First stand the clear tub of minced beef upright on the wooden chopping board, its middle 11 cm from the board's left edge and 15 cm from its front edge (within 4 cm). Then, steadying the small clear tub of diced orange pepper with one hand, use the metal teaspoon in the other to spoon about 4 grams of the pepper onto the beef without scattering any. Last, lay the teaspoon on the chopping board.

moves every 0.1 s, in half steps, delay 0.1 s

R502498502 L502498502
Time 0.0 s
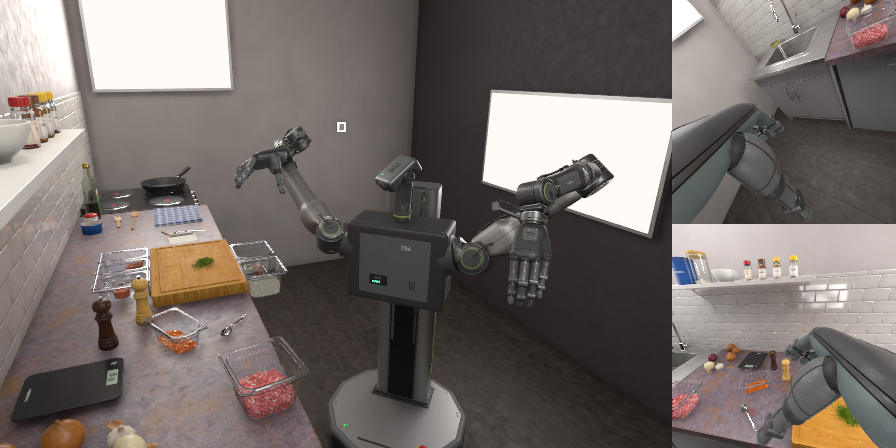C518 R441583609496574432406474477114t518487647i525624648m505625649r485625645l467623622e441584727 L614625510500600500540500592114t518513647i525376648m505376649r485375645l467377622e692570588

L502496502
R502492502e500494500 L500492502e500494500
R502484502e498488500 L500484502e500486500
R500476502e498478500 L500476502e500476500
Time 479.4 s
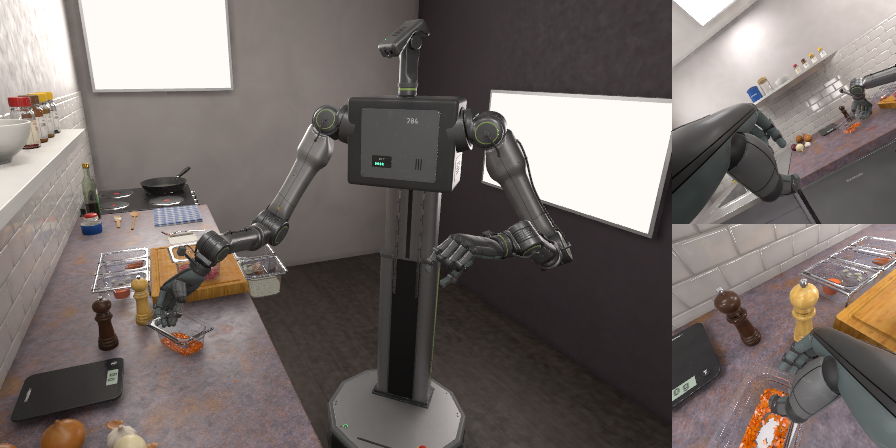C518 R380662538489576436418529549040t518527648i525585649m504584650r485586644l468588630e442628637 L564616511432571481566570526030t518477648i518411649m508448588r488452578l475453570e670630583

R530428527
R540418527
R546408517502492502500
R546402505505484505500
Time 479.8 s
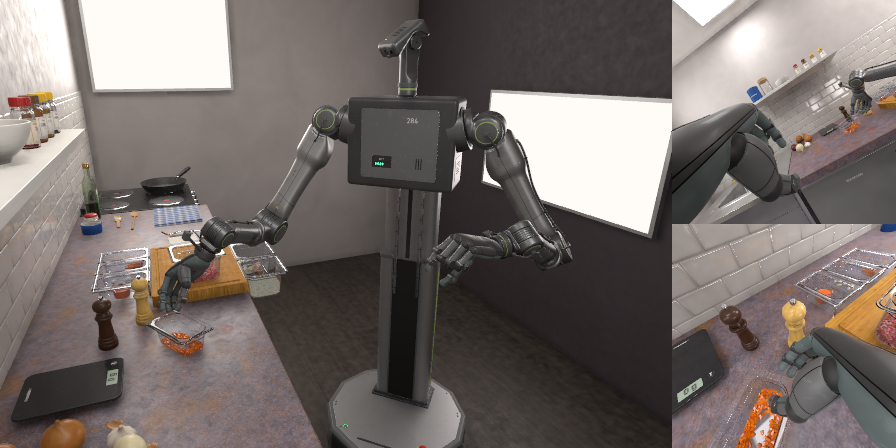C518 R385651542489576436418529549040t518527648i525585649m504585650r485586644l468588630e441628640 L564616511432571481566570526030t518477648i518411649m508448588r488452578l475453570e670630583

R543404484509472507500
R539412468511464510500
R537428457512456512500
R536440451514454514500
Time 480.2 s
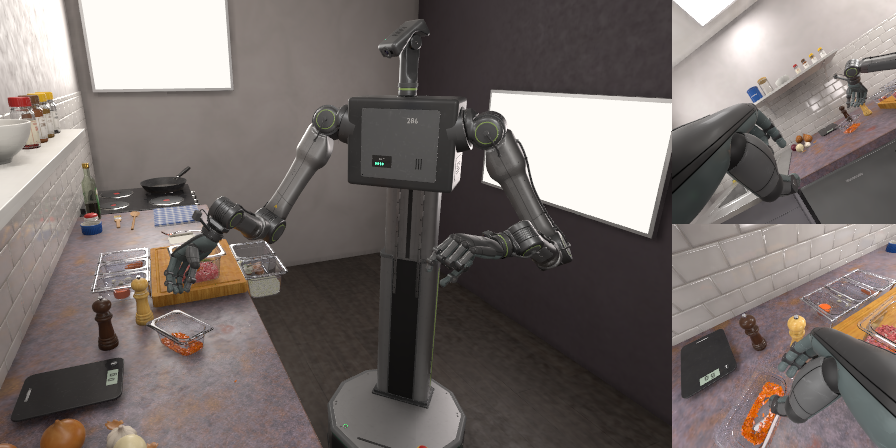C518 R392636539495579439410523538040t518527648i525585649m504585650r485586644l468588630e439625636 L564616511432571481566570526030t518477648i518411649m508448588r488452578l475453570e670630583

R538456451514454514500
R540464450514454514500
R542474450512454514500
R541478448512454514500
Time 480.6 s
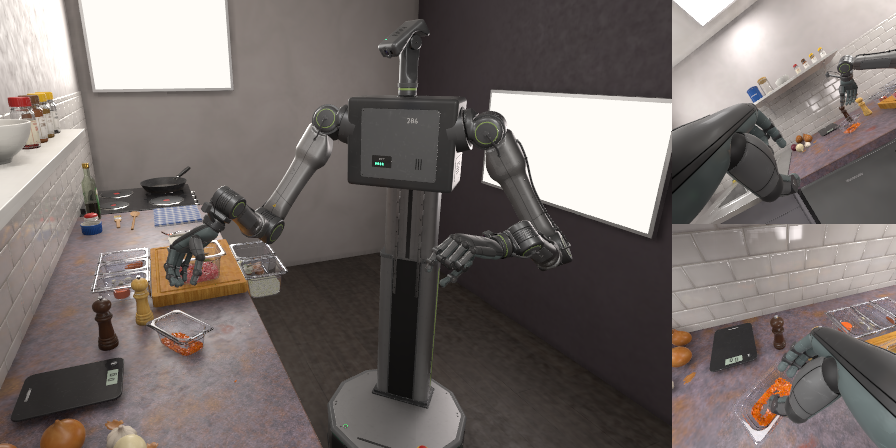C518 R398629531503584445402514515040t518527648i525585649m504585650r485586644l468588630e440624629 L564616511432571481566570526030t518477648i518411649m508448588r488452578l475453570e670630583

R541486448512454514500
R541492446512454514500
R543498446514454514500
R542502448514454514500
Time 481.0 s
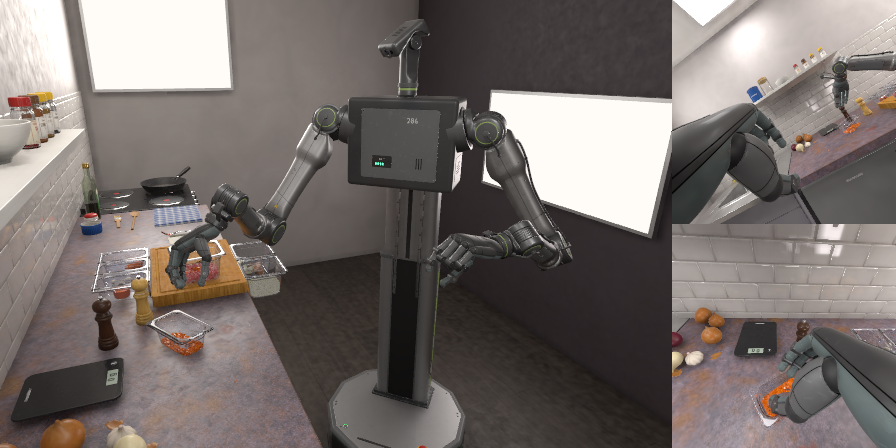C518 R405628523510588453401506489040t518527648i525585649m504585650r485586644l468588630e443623623 L564616511432571481566570526030t518477648i518411649m508448588r488452578l475453570e670630583

R545504446512454516500
R542510448512454516500
R543514446512454514500
R543518446512456514500
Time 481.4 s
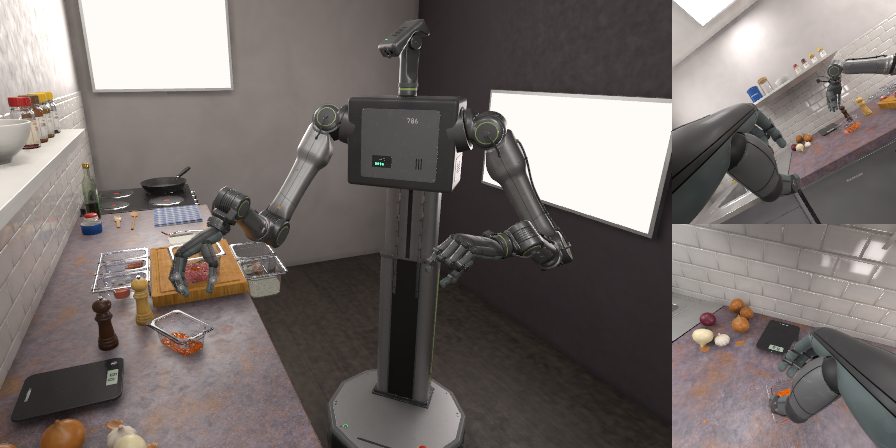C518 R413629514513592463407499464040t518527648i525585649m504585650r485586644l468588630e447623617 L564616511432571481566570526030t518477648i518411649m508448588r488452578l475453570e670630583

R545522446512456514500
R545526446512456514500
R544530448512454514500
R544534448512454514500
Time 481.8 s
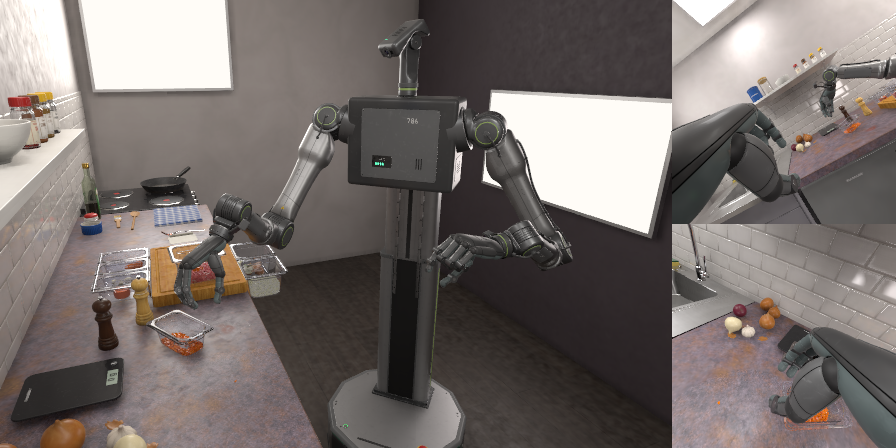C518 R420633505513596474419496442040t518527648i525585649m504585650r485586644l468588630e451622610 L564616511432571481566570526030t518477648i518411649m508448588r488452578l475453570e670630583

R542540448512454514500
R542544448512456514500
R542552448514456514500
R544558448512456514500
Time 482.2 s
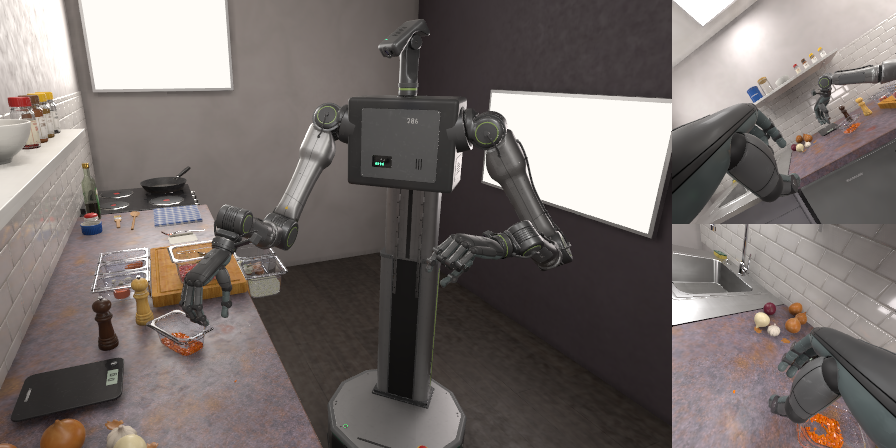C518 R427640497511598485437495422040t518527648i525585649m504585650r485586644l468588630e456620603 L564616511432571481566570526030t518477648i518411649m508448588r488452578l475453570e670630583

R544568450512454514500
R542576452512454514500
R539586457512458514500
R534588465510462514500
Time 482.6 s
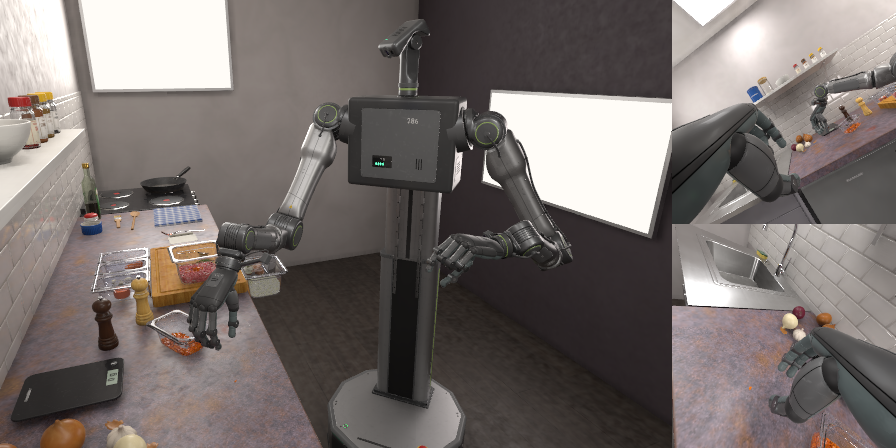C518 R433652489506600495460498409040t518527648i525585649m504585650r485586644l468588630e460617596 L564616511432571481566570526030t518477648i518411649m508448588r488452578l475453570e670630584

R526578474507470509500
R517560484503480507500
R507534493501490504500
R504518501500496502500
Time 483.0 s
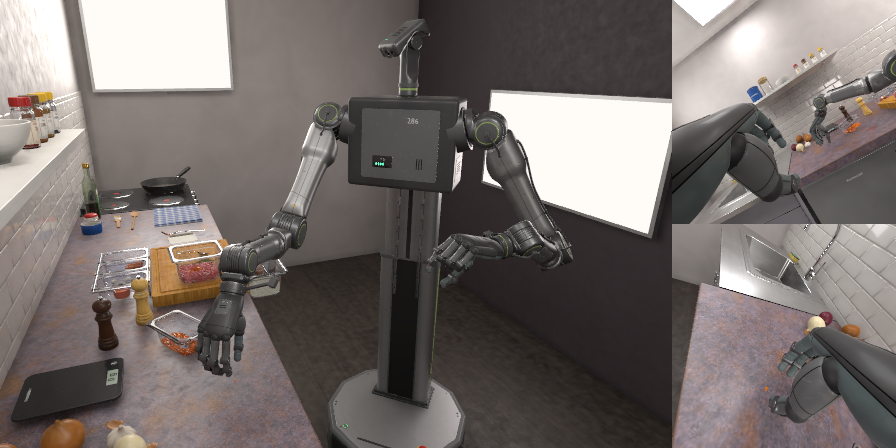C518 R437664484501600500475500403040t518527648i525585649m504585650r485586644l468588630e463615592 L564616511432571481566570526030t518477648i518411649m508448588r488452578l475453570e670629584

hold
hold
hold
hold
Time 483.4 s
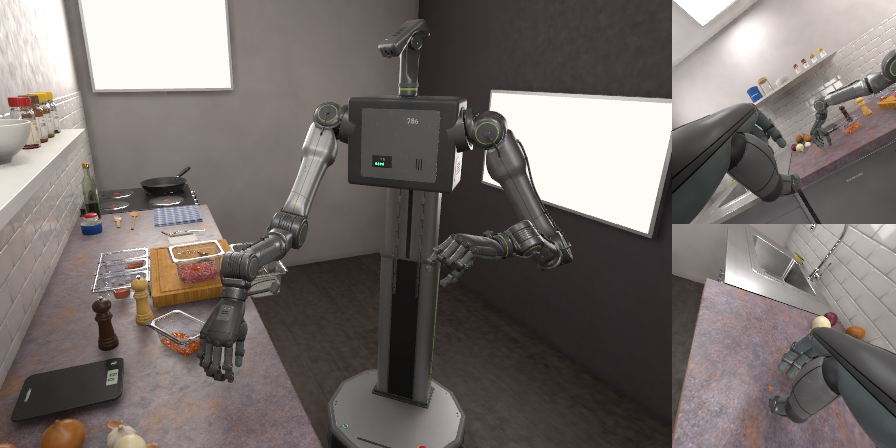C518 R438666484500600500476500403040t518527648i525585649m504585650r485586644l468588630e463615592 L565616511432571481566570526030t518477648i518411649m508448588r488452578l475453570e670629584

Rt500498500i500502500m500500499
Rt499490502i498511502m501490494r500493498l500499500
Rt500477502i496522502m501474474r501475484l503483495
Rt500468500i494532499m502469452r502463460l507463476
Rt501472497i495524497m503480454r502473448l507463455
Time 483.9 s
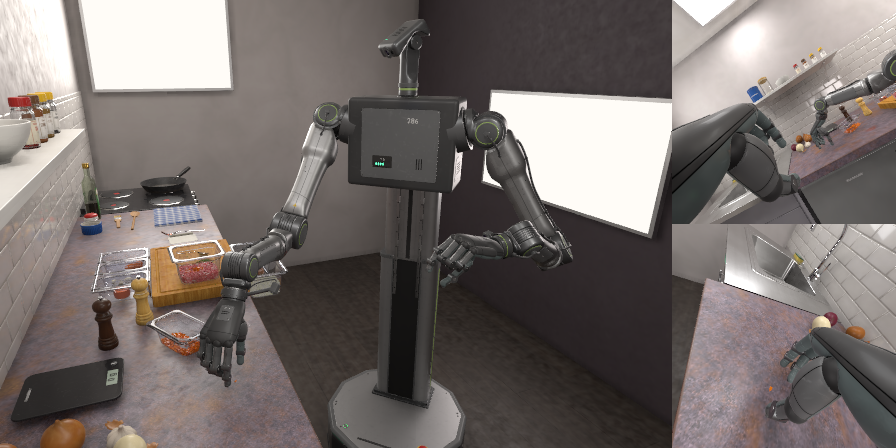C518 R438666484500600500476500403061t518504650i521610652m506557620r487558624l472566622e463615592 L564616511432571481566570526030t518477648i518411649m508448588r488452578l475453570e670629584

Rt500483497i497515496m502495474r501489455l502479452
Rm500498490r501498480l500495469
Rm500500494r501500496l501501487
Rm500501495r501500497l500501496
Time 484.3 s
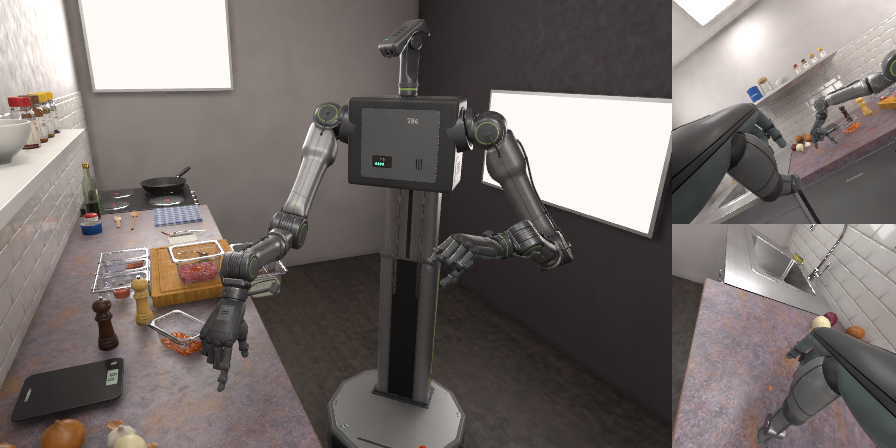C518 R438666484500600500476500403081t518487647i518621649m507551592r488547583l474546573e463615592 L564616511432571481566571526030t518477648i518411649m508448588r488452578l475453570e670629584

Rt500503501i499496501r500501496l501501498
R497500504500498500500t500506501i499492500
R497502504t500509501i500490500
R497504504t500510500i500492499
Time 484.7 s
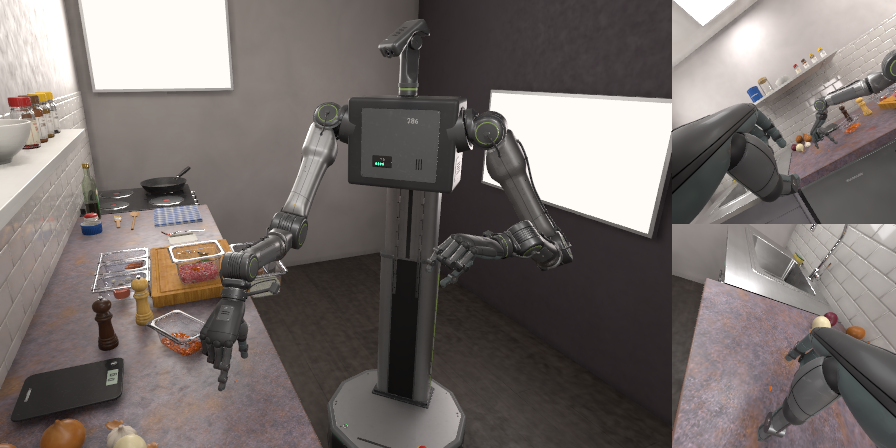C518 R438666484500600500477500403070t518494648i518612650m508552589r488548579l475547571e463615592 L564616511432571481566571526030t518477648i518411649m508448588r488452578l475453570e670629584

R497504504t500510500i500492500
R499504504t500511500i500491500
R499506504t500510500i500490495
R499506504t500510496i500490489
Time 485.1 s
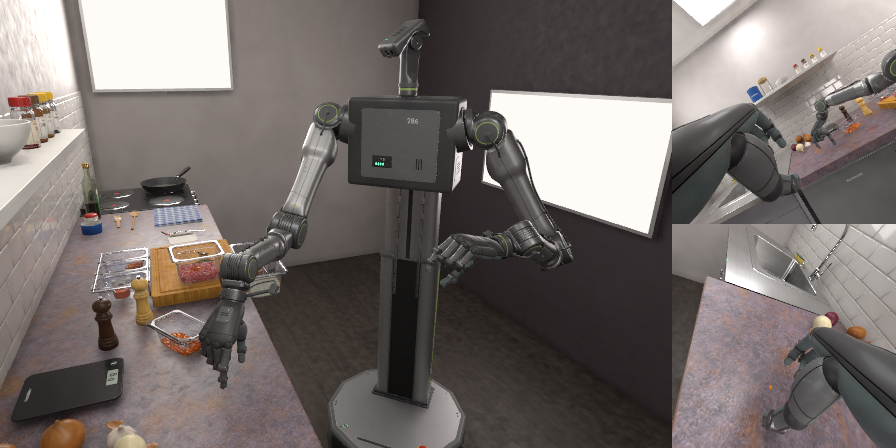C518 R437667484500600500477500403051t518507648i518600648m508552589r488548579l475547571e463615592 L564616511432571481566571526030t518477648i518411649m508448588r488452578l475453570e670629584

R500508502t500510489i501491484
R500506502t500510484i501491486
R500508502t501508484i502491491
R500508502t501508490i501491497
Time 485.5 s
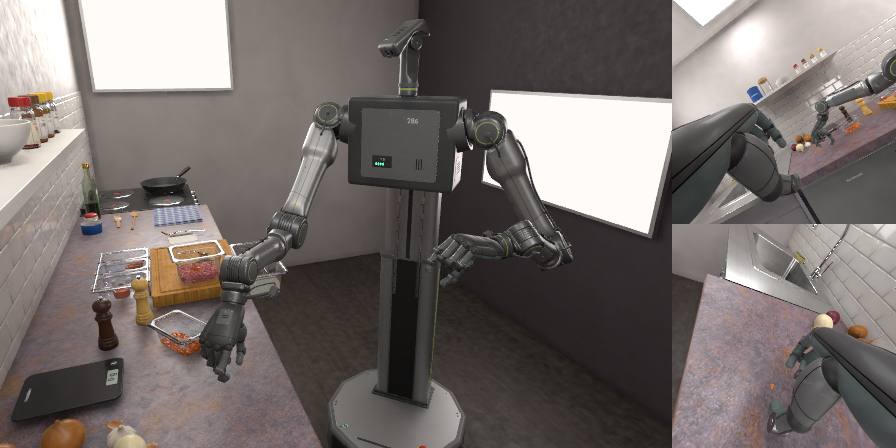C518 R437669484500600500477500403029t519522630i520585629m508552589r488548579l475547571e463615592 L564616511432571481566570526030t518477648i518411649m508448588r488452578l475453570e670630584

R499510504t501509496i501490500
R501510504t501510499i501490500
R501512504i501495500
R499514504t501505500i501495500
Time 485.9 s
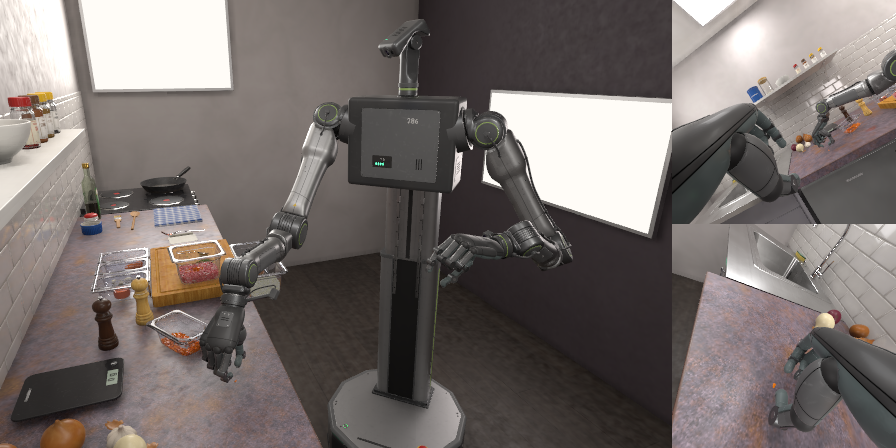C518 R437671484500600500477500403014t520532628i521575630m508552589r488548579l475547571e463615592 L564616511432571481566571526030t518477648i518411649m508448588r488452578l475453570e670630584

R499516504t500506500
R500516502t500500499i500498499r500500499
R500516502t500505497i501491496m500500497r500501497l500500498
R500514502t500499500i500499500m499500500r500500499l500500499
